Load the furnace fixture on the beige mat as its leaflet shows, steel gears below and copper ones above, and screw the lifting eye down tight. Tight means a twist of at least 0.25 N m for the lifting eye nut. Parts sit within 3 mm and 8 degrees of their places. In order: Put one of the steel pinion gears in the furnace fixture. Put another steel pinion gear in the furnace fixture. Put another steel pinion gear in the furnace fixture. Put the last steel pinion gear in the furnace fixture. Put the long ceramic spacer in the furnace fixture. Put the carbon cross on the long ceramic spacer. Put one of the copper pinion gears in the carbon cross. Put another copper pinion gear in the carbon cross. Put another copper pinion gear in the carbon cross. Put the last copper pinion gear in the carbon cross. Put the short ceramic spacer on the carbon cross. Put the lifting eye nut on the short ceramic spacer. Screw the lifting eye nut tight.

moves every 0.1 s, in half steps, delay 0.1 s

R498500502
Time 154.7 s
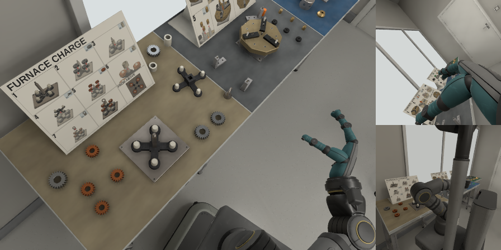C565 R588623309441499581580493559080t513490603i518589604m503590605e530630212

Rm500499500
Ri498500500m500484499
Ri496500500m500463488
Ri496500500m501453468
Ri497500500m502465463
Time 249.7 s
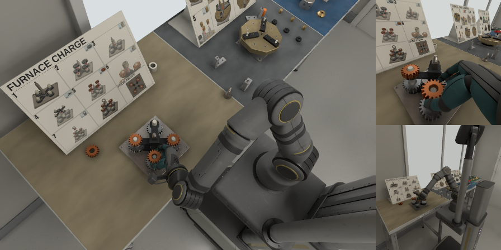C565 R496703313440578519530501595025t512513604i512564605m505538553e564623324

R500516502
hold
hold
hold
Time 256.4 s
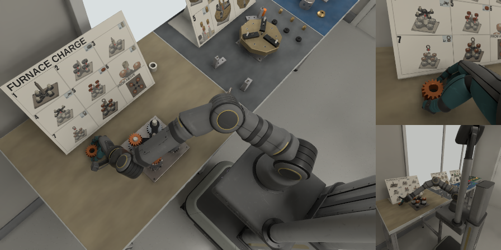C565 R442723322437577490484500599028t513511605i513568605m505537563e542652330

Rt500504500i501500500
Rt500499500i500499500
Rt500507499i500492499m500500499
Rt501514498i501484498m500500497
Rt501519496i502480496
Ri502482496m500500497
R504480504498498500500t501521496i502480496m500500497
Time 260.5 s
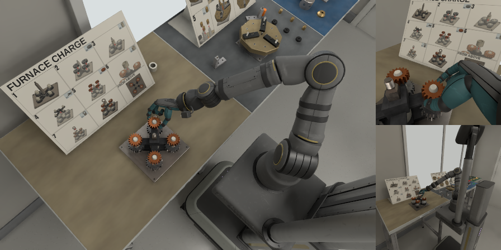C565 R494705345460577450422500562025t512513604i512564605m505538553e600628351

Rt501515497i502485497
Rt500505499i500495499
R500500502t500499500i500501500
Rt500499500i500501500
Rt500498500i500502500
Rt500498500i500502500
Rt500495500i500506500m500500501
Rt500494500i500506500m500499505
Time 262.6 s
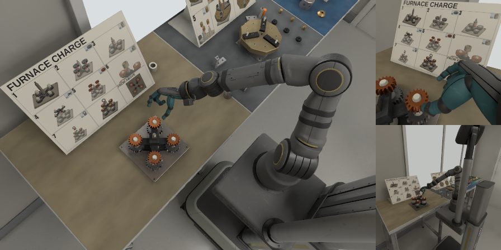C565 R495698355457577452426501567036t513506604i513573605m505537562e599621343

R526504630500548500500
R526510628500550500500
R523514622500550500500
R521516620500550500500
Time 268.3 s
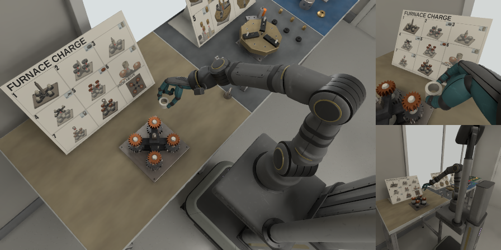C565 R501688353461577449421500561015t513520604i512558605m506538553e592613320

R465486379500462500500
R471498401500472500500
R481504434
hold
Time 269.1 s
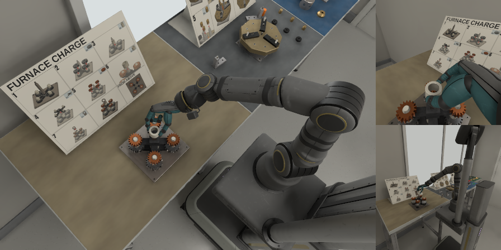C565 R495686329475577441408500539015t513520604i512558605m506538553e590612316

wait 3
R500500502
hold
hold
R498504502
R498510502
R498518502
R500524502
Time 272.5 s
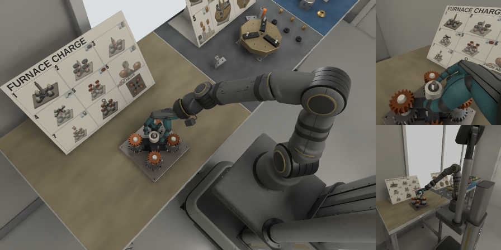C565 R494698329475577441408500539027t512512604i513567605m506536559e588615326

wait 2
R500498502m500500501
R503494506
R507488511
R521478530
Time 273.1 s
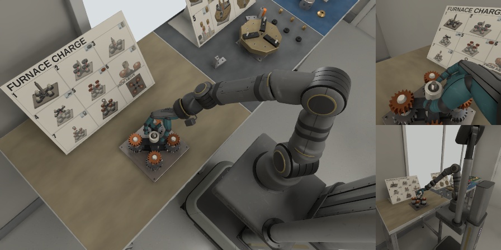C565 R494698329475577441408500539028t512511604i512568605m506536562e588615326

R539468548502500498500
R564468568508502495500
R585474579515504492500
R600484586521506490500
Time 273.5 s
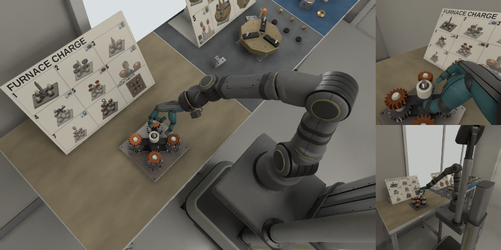C565 R499694335475578442408500539028t512511604i512568605m506536562e590613322

R608492587527508487500
R610500587531508485500
R612504584532508482500
R612508582532508480500
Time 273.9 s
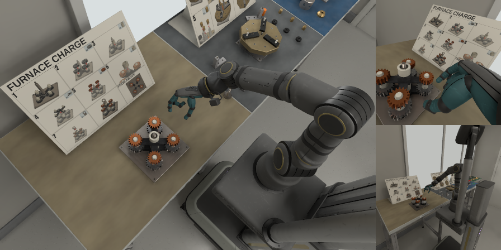C565 R515692349478586454410500543028t512511604i512568605m506536562e593611312

R614510582534510480500
R614514582534510480500e495500468
R614516582534510480500
R611518580532510478500
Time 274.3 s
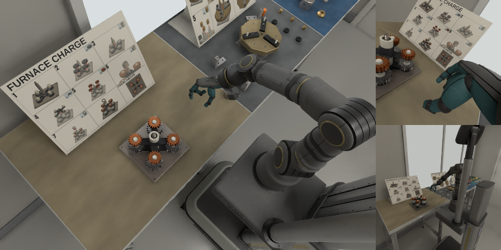C565 R535694364485595473412500548028t512511604i512568605m506536562e593611305

R611520580532510478500
R611524580530508481500
R609528579526508481500
R594536568521506486500
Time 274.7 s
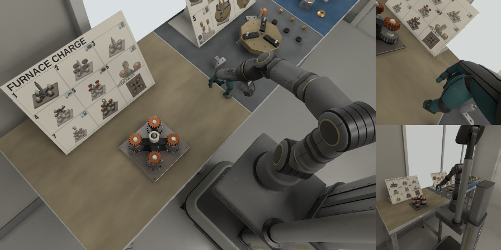C565 R552697378494599491415500552028t512511604i512568605m506536562e594611306

R577538556517504488500
R548530535
R526518519506502495500
hold
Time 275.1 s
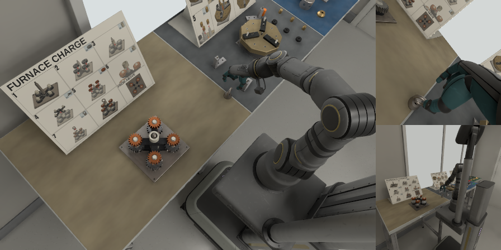C565 R563703386499600499416500554028t512511604i512568605m506536562e596611312

hold
hold
hold
R498524500t500503500i500497500
R498548500500498500500t500508500i500491500
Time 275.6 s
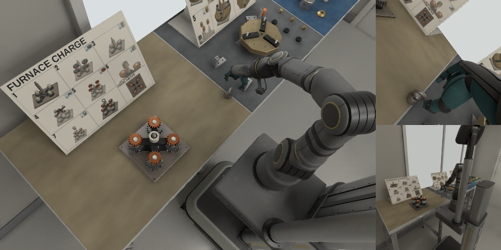C565 R564703387500600500416500555028t512511604i512568605m506536562e596611312

R498568500t500502500i500498500
R498570502500496498500t501507499i501494499m500500499
R498552500t500502500i500496500m499500500
R500530500t500503500i500495500
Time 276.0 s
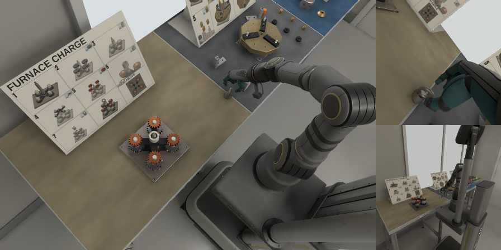C565 R564712387500600500416500554020t513516604i513562605m506536562e598612319

R500512500t500502501
Rt500503501
Rt500503500i500495499
Rt500502500i500499500
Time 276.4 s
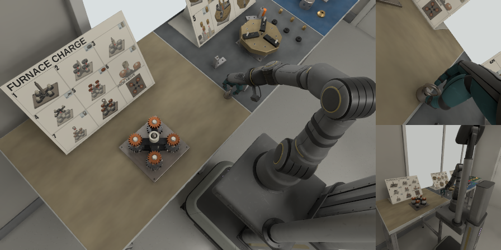C565 R564715387501600500415501553015t513520605i513558605m505536562e599613322

Rt500503500i500498500
Rt500505500i500497500
Ri500496500
Rt500505500i500496500
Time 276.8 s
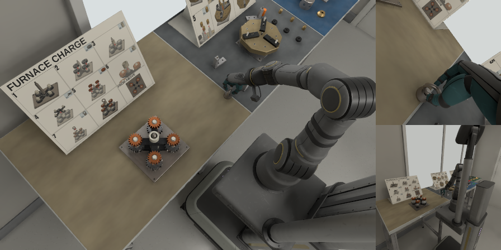C565 R564715387501600500415501553008t513524605i513555605m505536562e599613322

Rt500505500i500496500
Ri500495500
Rt499505500i500495500
Rt500505500i501495500
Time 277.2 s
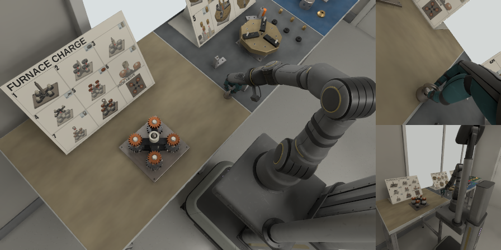C565 R564715387501600500415501553000t513530605i513549605m505536562e599613322

Rt500505500i501495500
Rt500505500i501495500
R496496500t500502499i500498499m501500500
R485472490500496500500t501506497i501494497m501500499
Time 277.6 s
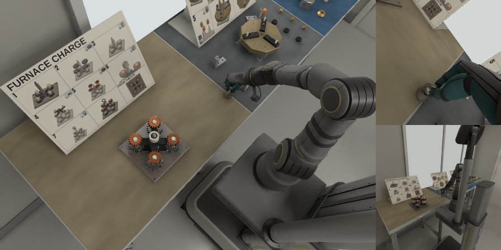C565 R564715387501600500415501553000t513534605i514546606m505536562e599613322

R469446477500488500500t501510496i502490495m500500497
R451428459500474500500t501513495m500500497
R436426449500462500500t501514495i501491496m500500497
R429432441500454500500t501512496i501490496m500500497
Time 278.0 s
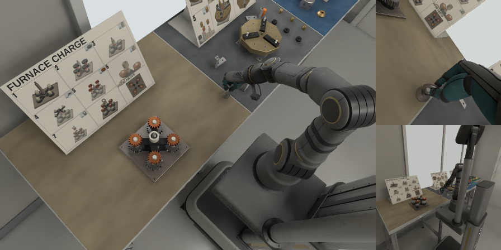C565 R559708383501600500411500546000t512535604i515543605m505536560e597611316

R427440440500450500500
R429448441500448500500t502510497m500500497
R429452443498446502500
R432456445498446502500m500500497
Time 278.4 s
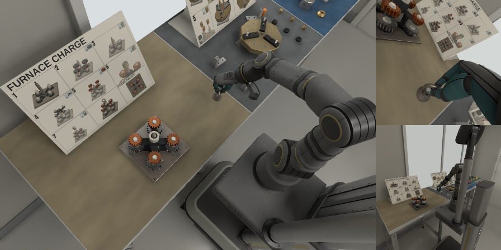C565 R548698373501600501402501521000t512536604i514543605m505536556e594611307

R432458445498446502500
R434462445498448500500m500501498
R434464447498448500500
R434464447498448500500m500501499
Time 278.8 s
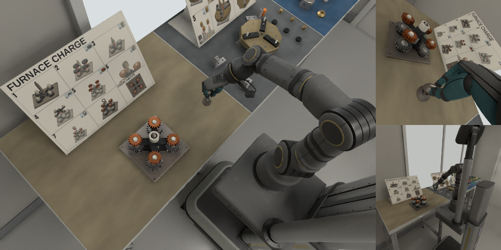C565 R538692364500600500400500492000t512536604i514543605m505537554e594611306

R434464447500448500500
R434464447500448500500
R434466447500448502500
R434468447498446502500
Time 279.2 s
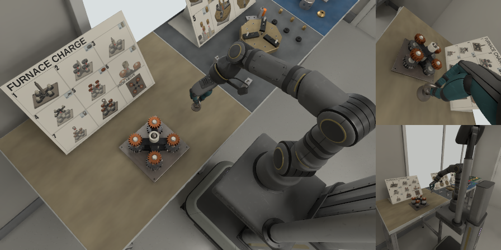C565 R526686355500600501408501461000t512536604i514543605m505538553e593611310

R434468447498446502500
R432468445498446500500
R429468443500448500500
R427468440500448500500e481516568
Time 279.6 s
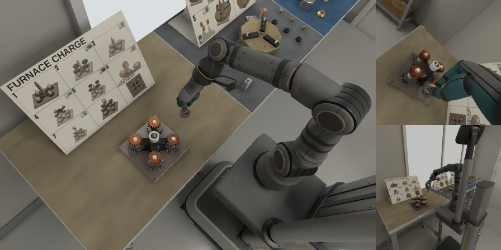C565 R517681347500600500421500439000t512536604i514543605m505538553e592612315

R423470438498448502500e474520575
R418472434498448502500e462528581
R414480433498450502500
R421500436500456502500
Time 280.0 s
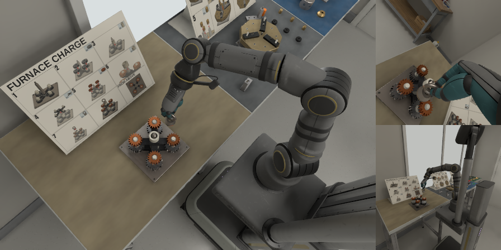C565 R503677335500600500444500417000t512536604i514543605m505538553e586616329

R434518447500466502500
R456520465
R478514480500490500500
R491504493
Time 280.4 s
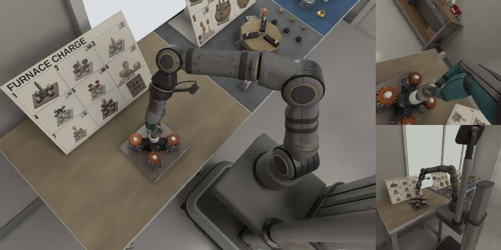C565 R495679329500600500456500410000t512536604i514543605m505538553e579620335

hold
hold
hold
R500502504
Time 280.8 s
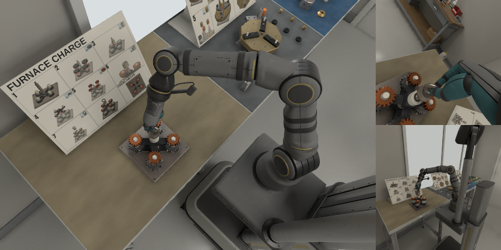C565 R494679328500600500457500410000t512536604i514543605m505538553e578621335

R501506508
R501512508
R503514506
R502516504
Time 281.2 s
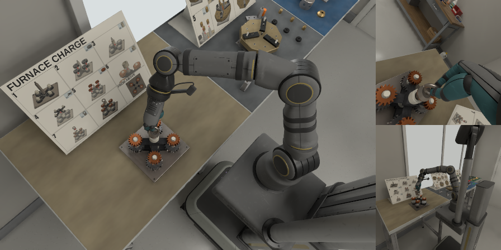C565 R494681329500600500457500410000t512536604i514543605m505538553e578621336

R502516502
R500516502
R500514502
hold
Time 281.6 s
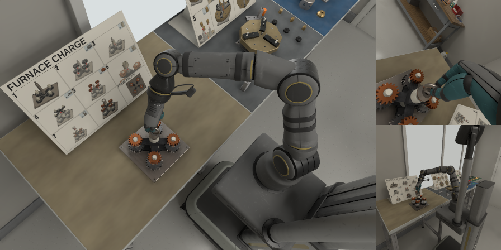C565 R494684329500600500457500410000t512536604i514544605m505538553e577622337

R500504502
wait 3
R500502502t501508497i501492497
R500500500t500503499i500497499
R498500498t500499500i500501500
R497498494t500498500i500501500
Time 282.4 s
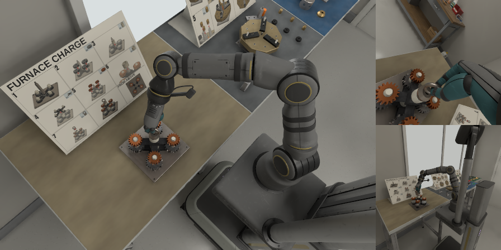C565 R494684329500600500457500410000t511536604i514545605m505538553e577622337

R495498490t501498500i500502500
R495498489t501494500i499506500m500499503
R495498487t501487500i499511500m500498504
R495498487t501481499i499516500m500499506
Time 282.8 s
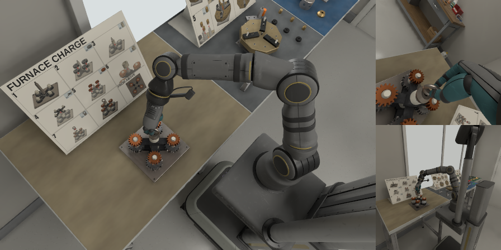C565 R493684327500600500457500410000t512530605i513548605m505537555e577622336

R495498489t501477498i499518500m500500504
R497498490t501487500i500512500
R503498490t500495500m500500503
R509498489498502500500t500501501m500500503
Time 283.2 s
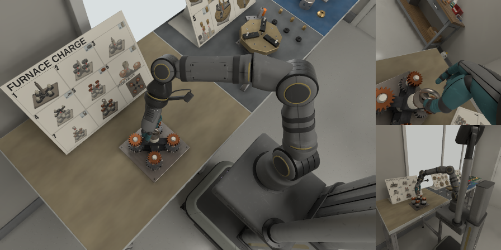C565 R493684325500600500457500410028t513510604i512566606m505536559e576622336

R513500487498504500500
R510500485
R506500483500504500500
R502498482500504500500
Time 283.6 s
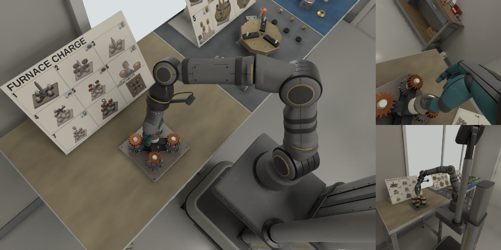C565 R494684323500600499456500410028t513511605i513567605m505536562e578620334

R498498480500504500500
R492498479500504500500t502503500
R486500481500506500500t503505500
R482500486t503507500
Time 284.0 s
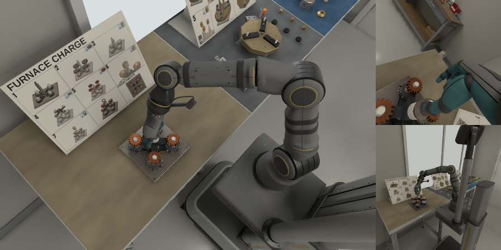C565 R494684321500600500454500411033t511506605i513567605m505536562e578620333

R481500490500504500500
R477498494500504500500t501509500
R478498500500504502500t500510499
R477498507500504502500t498511499
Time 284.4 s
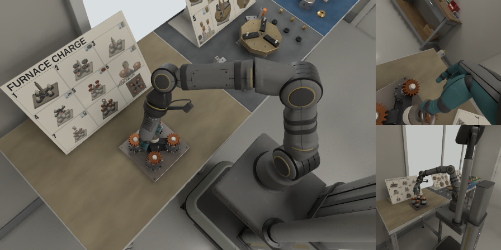C565 R491684319500600500452500412033t516506605i513567605m505536562e577620333

R479500512500504502500t496510499
R482500518500504500500t494507500
R487502526500504500500t492503500
R493502527500504500500t491499500
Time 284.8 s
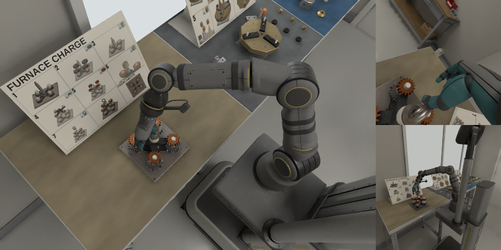C565 R489684319499600500450500414021t518518604i513567605m505536562e575621334

R501504528500504500500t492495500
R505504528500504500500t493492500
R511502525498504500500t495490500
R516502520498504500500t497489501
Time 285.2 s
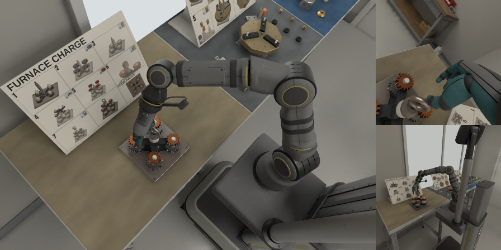C565 R488684323500600500448500415018t510521603i513567605m505536562e575622335

R520502514498504500500t500488501
R521502508500506500500t503489501
R522500502t505491500
R522500496500506500500t507494500
